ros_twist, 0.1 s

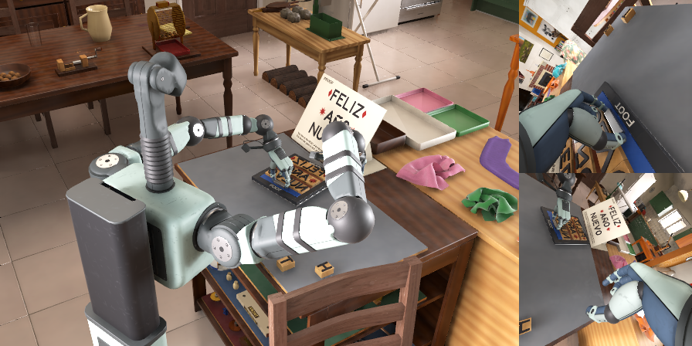R 436 -297 277, 0 0 -100, 97 26 0, 28, tips 12 11 104, 12 68 105, 5 37 63, -8 34 56. L 611 41 44, 0 0 -100, 14 99 0, 30, tips 14 -10 105, 13 -67 105, 5 -38 53, -8 -36 46. Base. Camera -661 -837 1108, 66 50 -55, 61 -79 0

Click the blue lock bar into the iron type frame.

right_twist: {linear: {x: 0.000, y: 0.000, z: 0.000}, angular: {x: 0.00, y: 0.00, z: 0.00}}
right_gripper: {position: 0.028}
right_thumb: {thumb_x: 0.000, thumb_y: 0.000, thumb_z: 0.000}
right_index: {index_x: 0.000, index_y: 0.000, index_z: 0.000}
right_middle: {middle_x: 0.000, middle_y: 0.000, middle_z: 0.000}
right_ring: {ring_x: 0.000, ring_y: 0.000, ring_z: 0.000}
left_twist: {linear: {x: 0.002, y: -0.001, z: -0.011}, angular: {x: 0.00, y: 0.00, z: 0.00}}
left_gripper: {position: 0.015}
left_thumb: {thumb_x: 0.000, thumb_y: 0.000, thumb_z: 0.000}
left_index: {index_x: 0.000, index_y: 0.000, index_z: 0.000}
left_middle: {middle_x: 0.000, middle_y: 0.000, middle_z: 0.000}
left_ring: {ring_x: 0.000, ring_y: 0.000, ring_z: 0.000}
cmd_vel: {linear: {x: 0.000, y: 0.000}, angular: {z: 0.00}}
